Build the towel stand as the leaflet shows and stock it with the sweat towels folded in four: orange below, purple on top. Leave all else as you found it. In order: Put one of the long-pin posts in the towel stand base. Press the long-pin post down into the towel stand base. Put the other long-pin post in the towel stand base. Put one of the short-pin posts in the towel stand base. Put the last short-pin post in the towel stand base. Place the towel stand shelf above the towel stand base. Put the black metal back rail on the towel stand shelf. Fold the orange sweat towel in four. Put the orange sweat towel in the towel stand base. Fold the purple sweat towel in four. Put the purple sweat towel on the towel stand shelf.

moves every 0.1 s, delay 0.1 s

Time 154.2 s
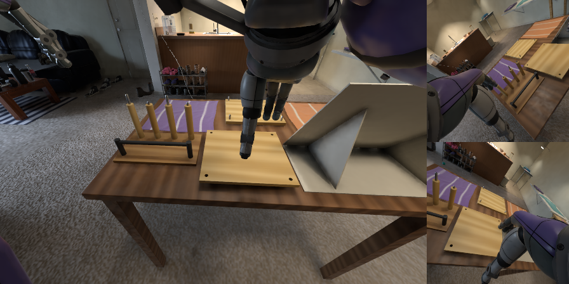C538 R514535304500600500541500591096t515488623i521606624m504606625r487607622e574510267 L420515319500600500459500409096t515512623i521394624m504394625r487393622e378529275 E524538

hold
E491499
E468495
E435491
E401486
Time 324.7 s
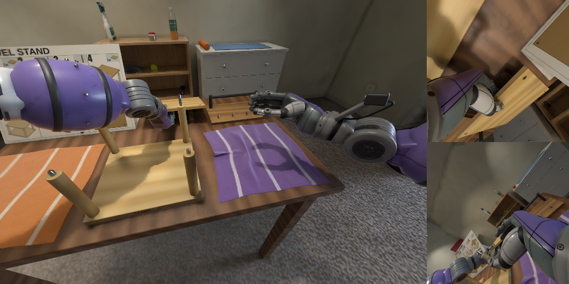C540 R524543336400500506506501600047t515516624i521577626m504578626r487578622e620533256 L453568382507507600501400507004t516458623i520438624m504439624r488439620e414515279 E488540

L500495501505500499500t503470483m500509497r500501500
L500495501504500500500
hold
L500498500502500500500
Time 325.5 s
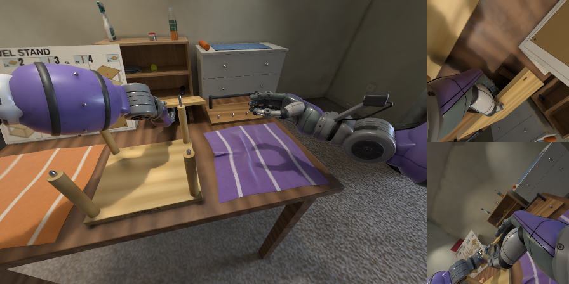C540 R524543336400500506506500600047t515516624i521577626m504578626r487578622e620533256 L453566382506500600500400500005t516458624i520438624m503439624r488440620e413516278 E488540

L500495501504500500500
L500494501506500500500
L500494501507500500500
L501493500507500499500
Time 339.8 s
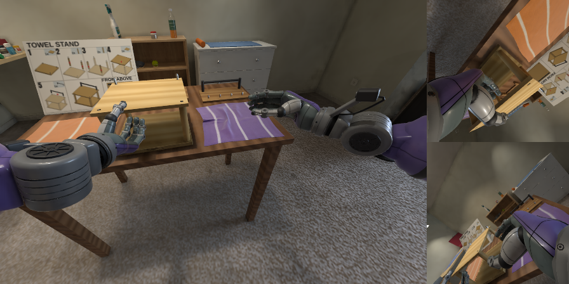C540 R524545340401511508507495600047t515516624i521577626m504578626r487578622e619533258 L443550337504468595506405468041t515481624i521425626m504425625r488425622e384522251 E488540

R501500508502501492500 L496499493498496494500
R501500508503501493500 L494498495497494490500
R501500509503501493500e498504504 L493498494497492488500
R501500509503501493500e498504505 L492497493496491486500
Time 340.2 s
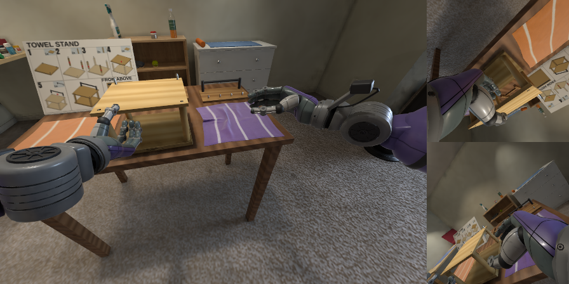C540 R524545344403521509507491599047t515516624i521577626m504578626r487578622e618533260 L440549333495471596498404471041t515481624i521425626m504425625r488425622e383522249 E488540

R501500508502502493500e498502504 L491498494496491486500
R501499508503502493500e498500504 L491496494496491486500
R501500508503501493500e498501505 L492497494496491487500
R501500508502501493500 L492496495496491487500e499494496
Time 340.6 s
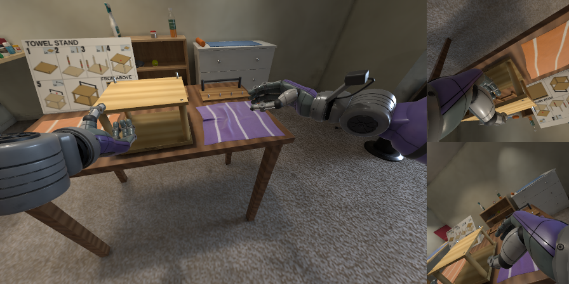C540 R525544347406532512508486599047t515516624i521577626m504578626r487578622e617533262 L436547330475481595480405476041t515481624i521425626m504425625r488425622e382520246 E488540

R501500508502501492500e497500505 L491497495496491486500e498494494
R500500507503501492500e497501506 L490496494496491486500
R500502508502501493500 L490498494496491487500
R500499508503501493500 L491496496496491486500
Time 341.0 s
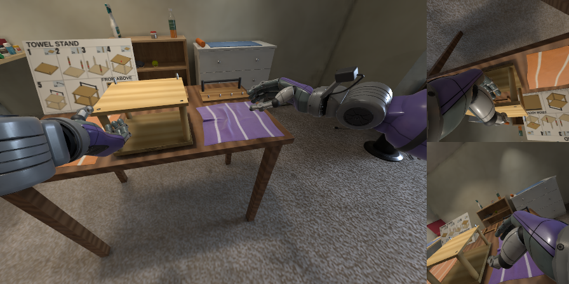C540 R525546350410541514508482598047t515516624i521577626m504578626r487578622e616533264 L431547328462492592466409478041t515481624i521425626m504425625r488425622e381519245 E488540

R500500508503501493500 L492496496496491486500
R500500508503501492500 L492495496496491486500
R500500508503501492500 L491495496496491486500
R500500508503501493500 L491496496496492486500
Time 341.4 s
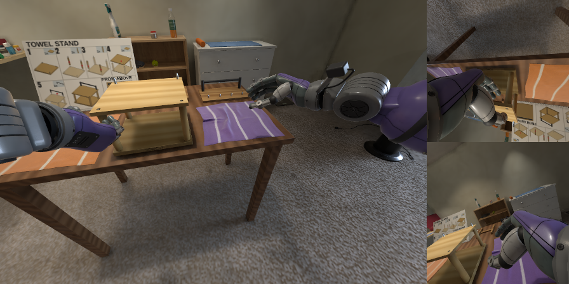C540 R525546354415550517507477597047t515516624i521577626m504578626r487578622e615533267 L427546326450507586451416478041t515481624i521425626m504425625r488425622e380518242 E488540

R500500508502501493500 L492496496496492487500
R501500508502502493500 L491495496497491487500
R500500508503501493500 L491496497498491486500
R500500508503501493500 L492496497498492486500
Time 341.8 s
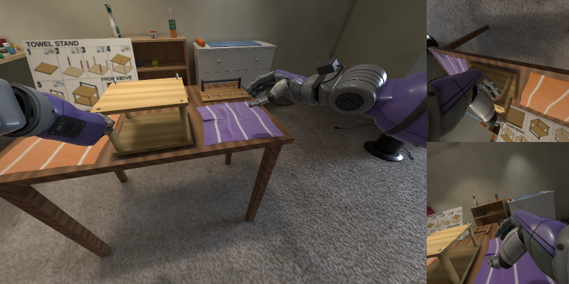C540 R526546358422558521506473596047t515516624i521577626m504578626r487578622e613533270 L423544324442524578436428474041t515481624i521425626m504425625r488425622e378518238 E488540

R500500508502501493500 L491496497498492485500
R500500508502501492500 L490494497498492485500
R499501507503501492500 L490495497498492486500
R500501507503501493500 L491495497498492486500
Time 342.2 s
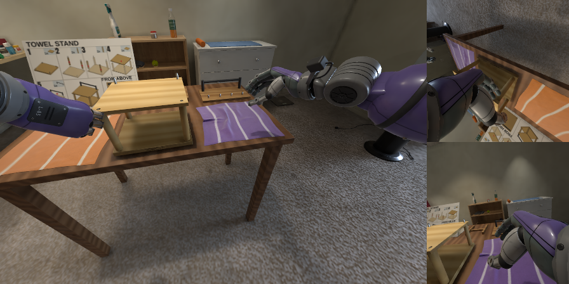C540 R526547361429566524504469595047t515516624i521577626m504578626r487578622e611533273 L419543322440539570425442468041t515481624i521425626m504425625r488425622e377519234 E488540

R500501507503501493500 L490495497498492486500e498498490
R499501507503501493500 L490495498498492486500
R499501508502502493500 L490495498498492485500
R499500508502501493500 L490495497497492485500
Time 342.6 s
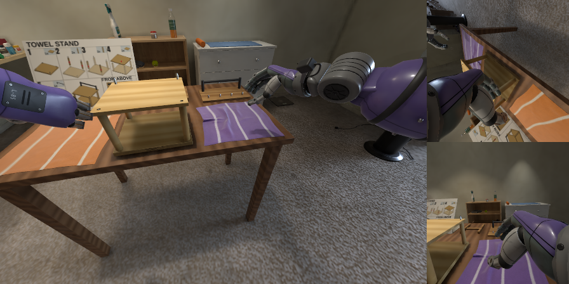C540 R526548364436571528502465594047t515516624i521577626m504578626r487578622e610533275 L415542321441552562419455461041t515481624i521425626m504425625r488425622e376518231 E488540

R500499508503501493500 L491494497497492486500
R500500508503501492500 L491494498498491486500
R500501508503501492500 L490494498498491486500
R500501508503501493500 L490495498498492486500
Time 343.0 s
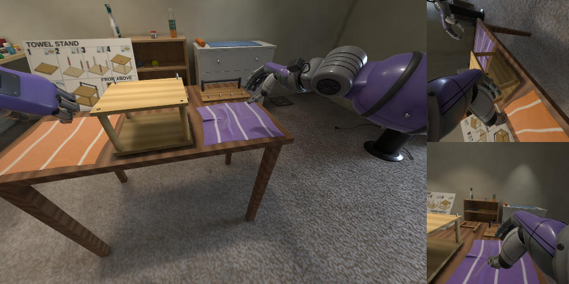C540 R526548368444577531499462592047t515516624i521577626m504578626r487578622e607532279 L411540320447566553417471452041t515481624i521425626m504425625r488425622e375519228 E488540

R500500507502501493500 L490495499498492486500
R500500507502501493500 L490495499498492485500
R500501508503501493500 L490495498499494485500
R500501508503501493500 L490494498500494485500
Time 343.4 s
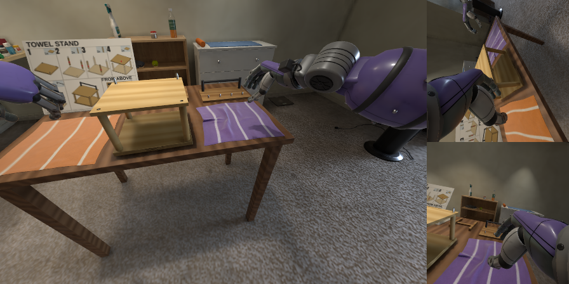C540 R527548371453581535496459591047t515516624i521577626m504578626r487578622e605532281 L407538319457578545418487444041t515481624i521425626m504425625r488425622e375520225 E488540

R500501507503501493500 L490494499500494484500
R500501507503501492500 L490495499499494484500
R500501507502501492500 L489495498499494484500
R500501508502502493500 L489495497500494485500
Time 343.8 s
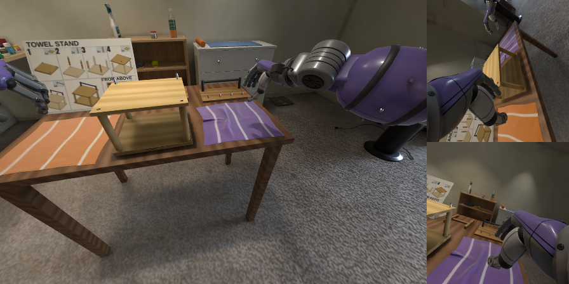C540 R527549375463584539493455589047t515516624i521577626m504578626r487578622e603531284 L404536318472587541423505437041t515481624i521425626m504425625r488425622e374522221 E488540

R499501508503501493500e493495507 L490495497500493485500
R499500508503501493500 L490494498499493485500
R500500508503501493500 L491495498499494484500
R499501508503501492500 L491495498500494484500
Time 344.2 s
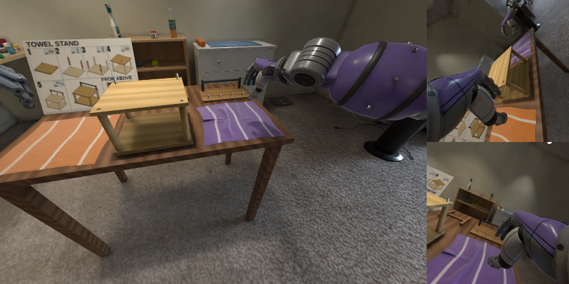C540 R527549379473586543489453587047t515516624i521577626m504578626r487578622e599529287 L400534316492592538434523429041t515481624i521425626m504425625r488425622e373524217 E488540

R499502507502501492500 L491495498500494485500
R500502507502501493500 L490495498499494485500
R500502507503501493500 L490495498499494484500
R500501507503501494500 L492496498500495487500
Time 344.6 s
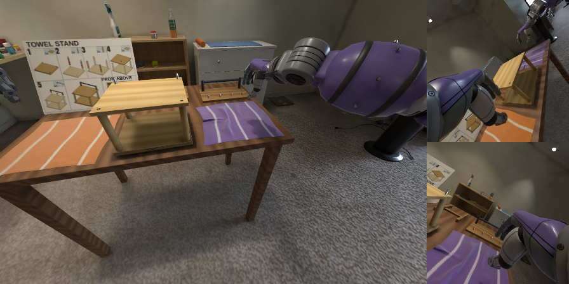C540 R527550381482587546486452586047t515516624i521577626m504578626r487578622e597529290 L397532316507593537445535424041t515481624i521425626m504425625r488425622e373525214 E488540

R499501506502501495500 L493497498500495489500
R500500504501501496500 L495498499500497492500
R500500502 L497499500500498495500
R500500501501500499500 L499499500500499497500
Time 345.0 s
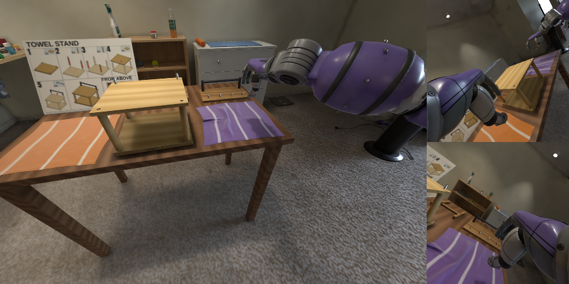C540 R528550384489587548483450585047t515516624i521577626m504578626r487578622e595529292 L394531315519591538456542421041t515481624i521425626m504425625r488425622e373526211 E488540

hold
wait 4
L500501500
hold
hold
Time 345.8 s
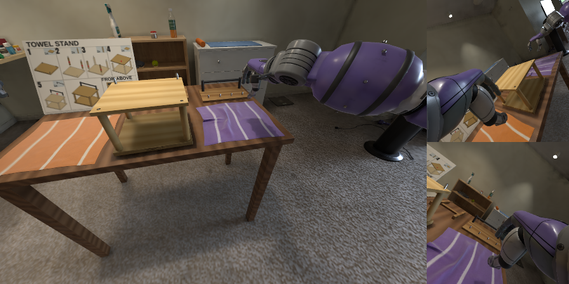C540 R528550384489587549483450585047t515516624i521577626m504578626r487578622e595529292 L394530315520590538457543421041t515481624i521425626m504425625r488425622e373526211 E488540

hold
B504500500
B514500500
B527500501
B540499501
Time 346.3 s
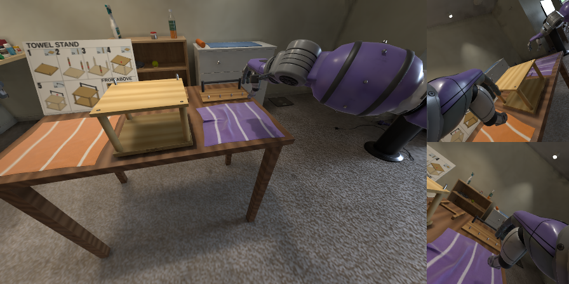C539 R527549384489586549483450585047t515516624i521577626m504578626r487578622e595529292 L394530315520590538457543421041t515481624i521425626m504425625r488425622e373527212 E488540

B552499501
B559499501
B563500501
B562500501
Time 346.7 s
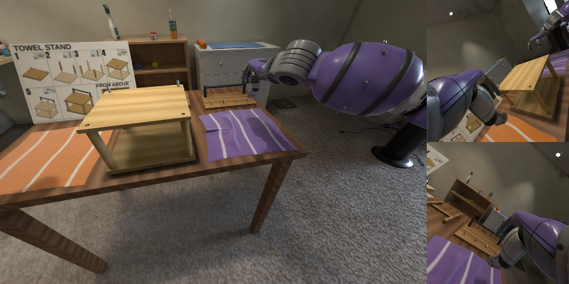C540 R527550384489586549483450585047t515516624i521577626m504578626r487578622e595529292 L394531315520590538457543421041t515481624i521425626m504425625r488425622e373526211 E488540

B557499501
B551499501
B540499501
R500499499 L500499499 B527500501
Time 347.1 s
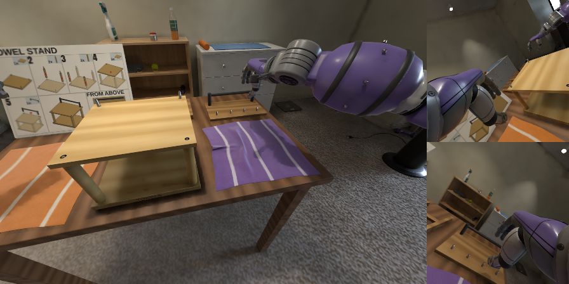C540 R528550384489587549483450585047t515516624i521577626m504578626r487578622e595529291 L394531315520590538457543420041t515481624i521425626m504425625r488425622e373526211 E488540

B513500500
hold
hold
hold
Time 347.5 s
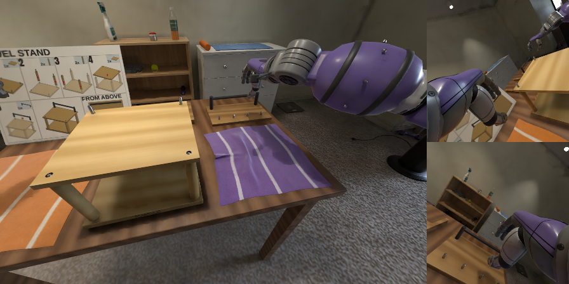C540 R528550384489587549483450585047t515516624i521577626m504578626r487578622e595529291 L394531315520590538457543420041t515481624i521425626m504425625r488425622e373526211 E488540

hold
hold
hold
R499500506
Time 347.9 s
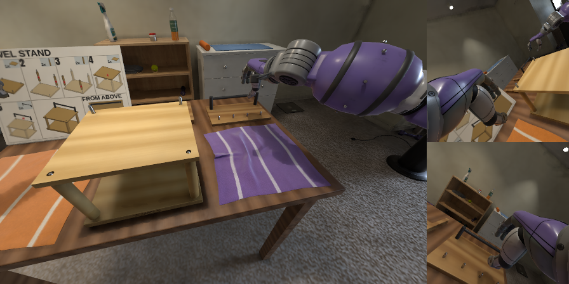C540 R528550384489587549483450585047t515516624i521577626m504578626r487578622e595529291 L394531315520590538457543421041t515481624i521425626m504425625r488425622e373526211 E488540

R497501514
R495504522
R495506527
R495507527
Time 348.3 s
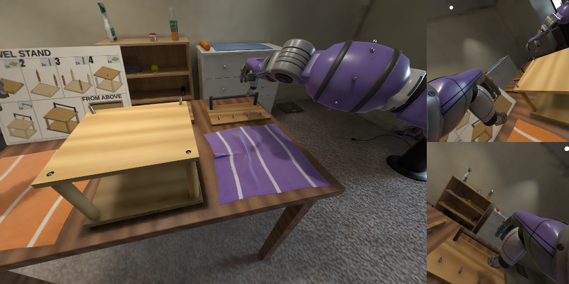C540 R526550389489587549483450585047t515516624i521577626m504578626r487578622e591529294 L394531315520590538457543421041t515481624i521425626m504425625r488425622e373526211 E488540

R495509526
R495511525
R495513524
R495513522
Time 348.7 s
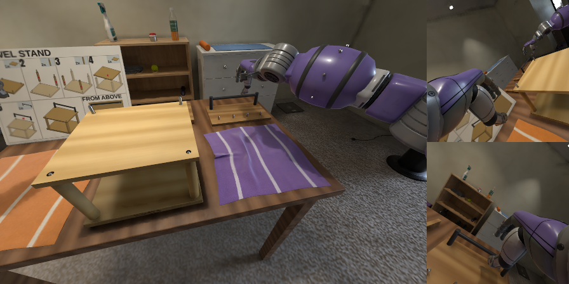C540 R524555402489587549483450585047t515516624i521577626m504578626r487578622e580531301 L394531315520590538457543421041t515481624i521425626m504425625r488425622e373526211 E488540

R496514519
R497516518
R497518517
R497517514
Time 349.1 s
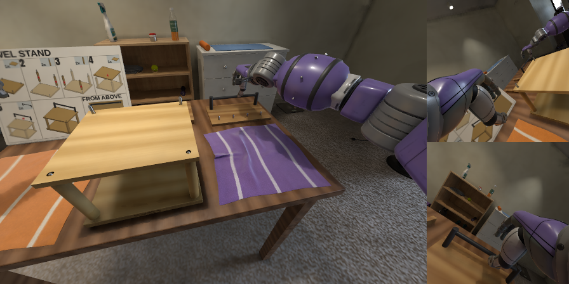C540 R523561409489587549483450585047t515516624i521577626m504578626r487578622e575533303 L394531315520590538457543421041t515481624i521425626m504425625r488425622e373526211 E488540

R498516511
R499513508
R499509505
R499507503
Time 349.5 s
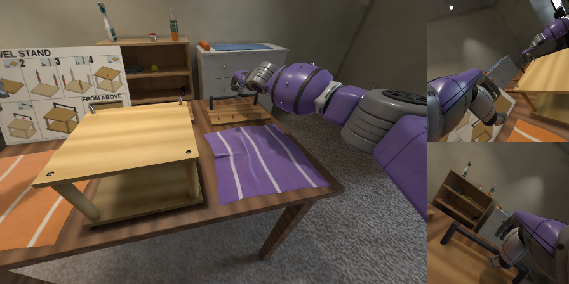C540 R522567414489587549483450585047t515516624i521577626m504578626r487578622e569536305 L394531315520590538457543421041t515481624i521425626m504425625r488425622e373526211 E488540

R499505502
R500505502
R500504502
R499504503
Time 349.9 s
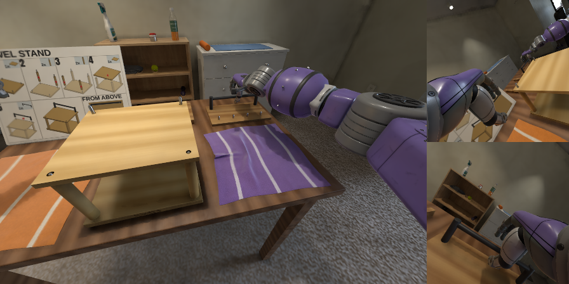C540 R521570416489587549483450585047t515516624i521577626m504578626r487578622e567537306 L394531315520590538457543421041t515481624i521425626m504425625r488425622e373526211 E488540

R499504503
hold
hold
hold
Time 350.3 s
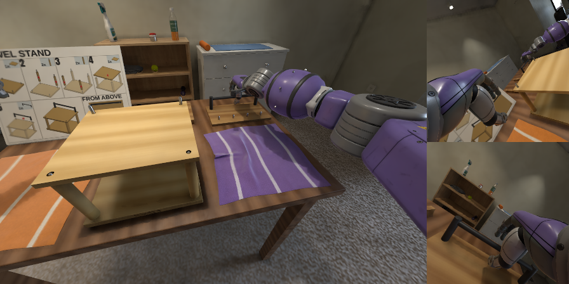C540 R521571416489587549483450585047t515516624i521577626m504578626r487578622e565538306 L394531315520590538457543421041t515481624i521425626m504425625r488425622e373526211 E488540

hold
hold
hold
R501500499
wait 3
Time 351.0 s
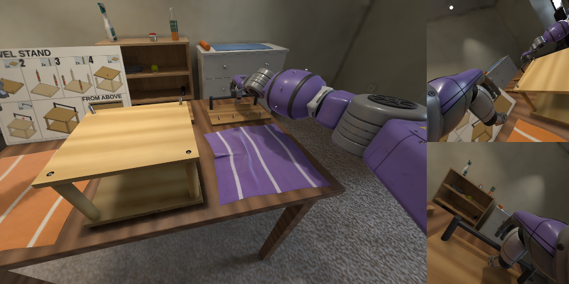C540 R521571416489587549483450585047t515516624i521577626m504578626r487578622e566538306 L394531315520590538457543421041t515481624i521425626m504425625r488425622e373526211 E488540

R499501501t500503500i500496499m500496499r500497500
Rt500505500i500494499m500494499r500495500
R500501500r500495500
Rt500504500i500496500m500495500r500495500
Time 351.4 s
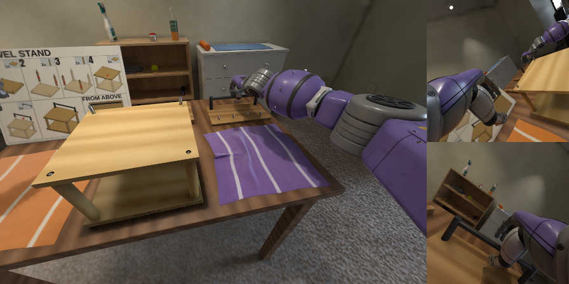C540 R521571416489587549483450585039t515519624i521573625m504574625r487574622e565538306 L394531315520590538457543421041t515481624i521425626m504425625r488425622e373526211 E488540

Rt500503500i500497500m500496500r500495500
Rt500503500i500497500m500496500r500495500
Rt500504500i500497500m500496500r500495500
Rt500504500i500497500m500496500r500495500
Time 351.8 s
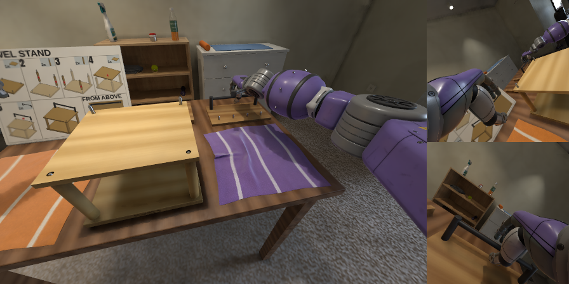C540 R521572416489587549483450585031t515523624i521569625m504569625r487568622e566538306 L394531315520590538457543421041t515481624i521425626m504425625r488425622e373526211 E488540

Rt500504500i500497500m500496500r500495500
Rt500504500i500497500m500496500r500495500
Rt500504500i500497500m500496500r500495500
Rt500504500i500497500m500496500r500495500
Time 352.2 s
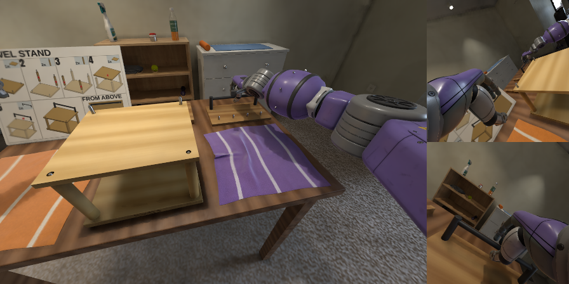C540 R521572416489587549483450585022t515528624i521565625m504564625r487562622e566538306 L394531315520590538457543421041t515481624i521425626m504425625r488425622e373526211 E488540

Rt500504500i500497500m500496500r500495500
Rt500504500i500497500m500496500r500495500
Rt500504500i500496500m500496500r500500499
Rt500504500m500496500r500501499
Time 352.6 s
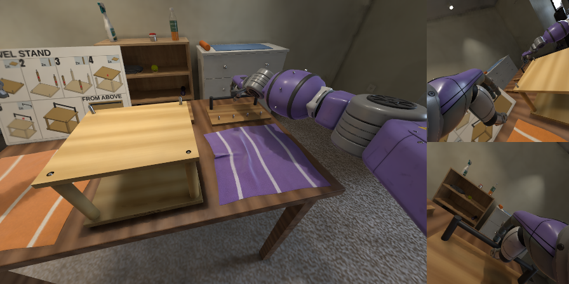C540 R521571416489587549483450585013t515532624i521561625m504559625r487557622e566538306 L394531315520590538457543421041t515481624i521425626m504425625r488425622e373526211 E488540

Rt500499500i500496500m500495500
Ri500496501m501500500
R500499500i500496500
R500497500i500494500m500501499
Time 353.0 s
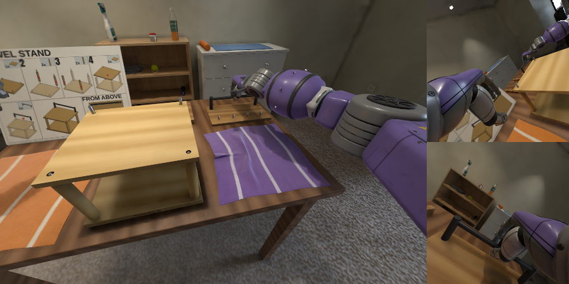C540 R521571416489587549483450585011t515532625i521557626m504557626r487558621e566538306 L394531315520590538457543421041t515481624i521425626m504425625r488425622e373526211 E488540

R500495500t500505499i500497499m500497499
R500493500t501513496i499494497m500495498
R500492500t502521494i499492496m500494498r500499500
R500491500t502520493i499490496m500495498
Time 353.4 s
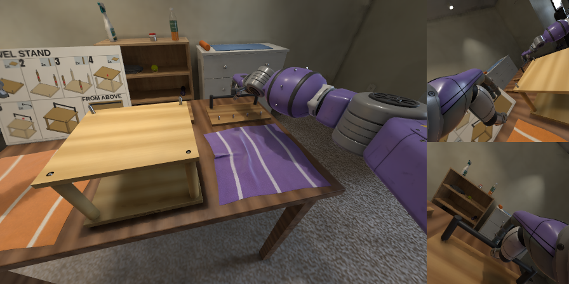C540 R521570416490587549483450585008t515533624i521555625m504556625r487558621e566537306 L394531315520590538457543421041t515481624i521425626m504425625r488425622e373526211 E488540

R499491500t502518494r500498500
R499490500m500494498
R499489500
R500488500m501494497r500498500
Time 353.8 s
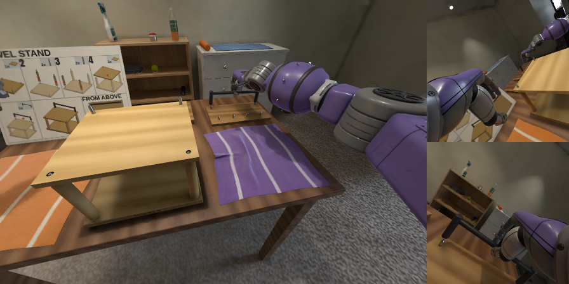C540 R521566416489587549483450585007t515534624i521556626m504556625r487556621e566535306 L394531315520590538457543421041t515481624i521425626m504425625r488425622e373526211 E488540

R500488500
R500489500
R500491500r501498499
hold
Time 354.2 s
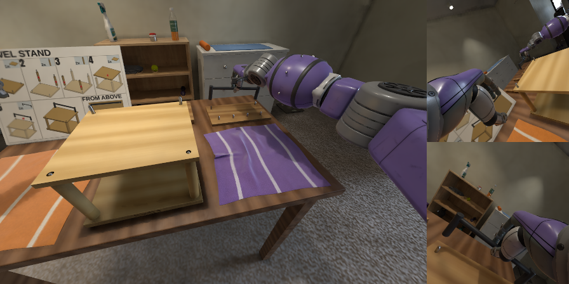C540 R521561416489587549483450585007t516534624i521556626m505556625r487555621e566533306 L394531315520590538457543421041t515481624i521425626m504425625r488425622e373526211 E488540

R500498500
Rt500518494r499500500
hold
R500498499
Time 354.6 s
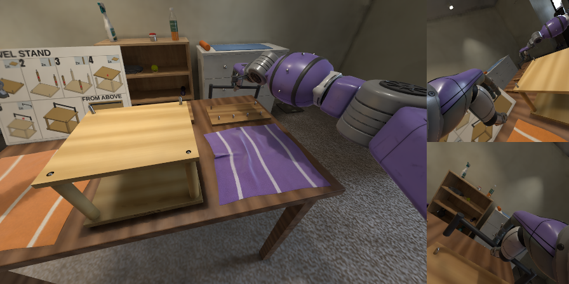C540 R521560416489587549483450585007t516534624i521556626m505556625r487555621e566532306 L394531315520590538457543421041t515481624i521425626m504425625r488425622e373526211 E488540

R499491497500500499500
R498481495499500499500
R496471491499500499500
R494465487499499499500
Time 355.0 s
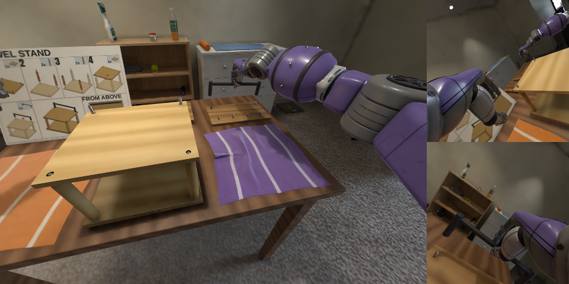C540 R521555415490587548482451585007t516534624i521556626m505556625r487555621e567530306 L394531315520590538457543421041t515481624i521425626m504425625r488425622e373526211 E488540

R492465484499499498500
R490467482498499498500
R487472479
R485475477499499499500
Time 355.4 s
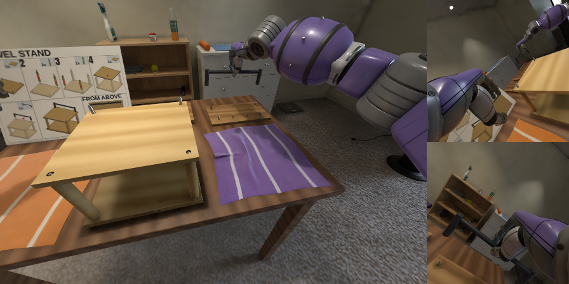C540 R517541408492588547480453586007t516534624i521556626m505556625r487555621e569523305 L394531315520590538457543421041t515481624i521425626m504425625r488425622e373526211 E488540

R483477474
R482478473499499499500
R479478471e501483497
R476479469499500499500
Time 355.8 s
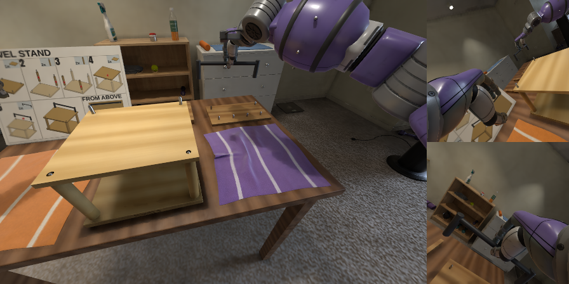C540 R510532397492588546479454586007t516534624i521556626m505556625r487555621e572518303 L394531315520590538457543421041t515481624i521425626m504425625r488425622e373526211 E488540

R475482469499500499500
R474486469498499499500
R474489470498499499500
R475491471499499499500
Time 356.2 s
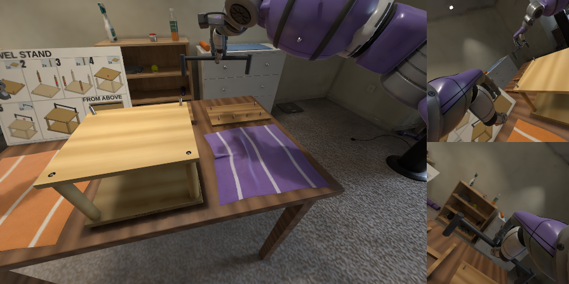C540 R497525382493589545478455587007t516534624i521556626m505556625r487555621e570512303 L394531315520590538457543421041t515481624i521425626m504425625r488425622e373526211 E488540

R475495473499499499500
R474498474499499499500
R472500475
R469500474
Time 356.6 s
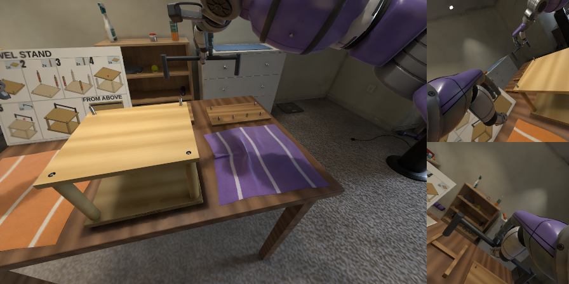C540 R488524372494590544476456587007t516534624i521556626m505556625r487555621e566509303 L394531315520590538457543421041t515481624i521425626m504425625r488425622e373526211 E488540

R469500475500499499500
R469500474499499499500
R470500476
R469500477
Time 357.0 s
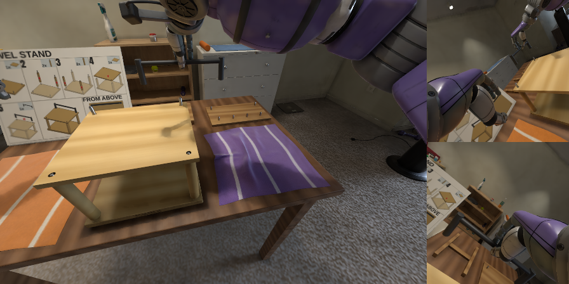C540 R475524362494590543475457587007t516534624i521556626m505556625r487555621e558507304 L394531315520590538457543421041t515481624i521425626m504425625r488425622e373526211 E488540

R468501478500499499500
R468501479
R468502478
R469502478
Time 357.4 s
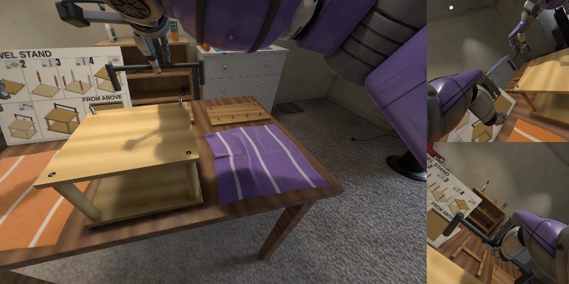C540 R461524352495590543474457587007t516534624i521556626m505556625r487555621e546505305 L394531315520590538457543421041t515481624i521425626m504425625r488425622e373526211 E488540

R472504481
R477506485500499499500t500517494m500494497r501499500
R483506490
R489504493
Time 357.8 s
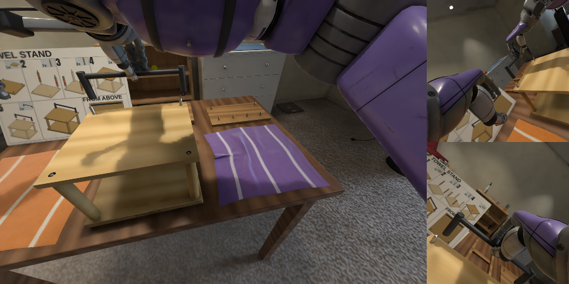C540 R450526345495590543473457586007t515534624i521556626m504556625r487555621e535503303 L394531315520590538457543421041t515481624i521425626m504425625r488425622e373526211 E488540

R494502496
hold
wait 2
R501501500
R501503499501501500500
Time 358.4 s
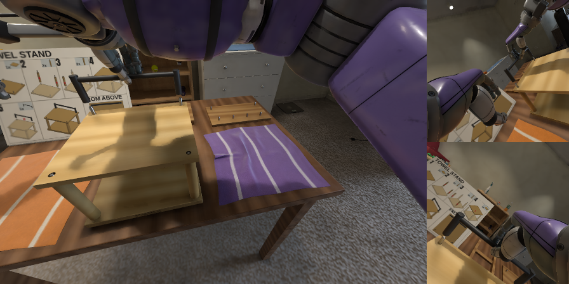C540 R448527344495590543473458586007t515534624i521556626m504556625r488555621e532504303 L394531315520590538457543421041t515481624i521425626m504425625r488425622e373526211 E488540

R501504499502502500500
R500505498502501500500
R500504499
R501503500
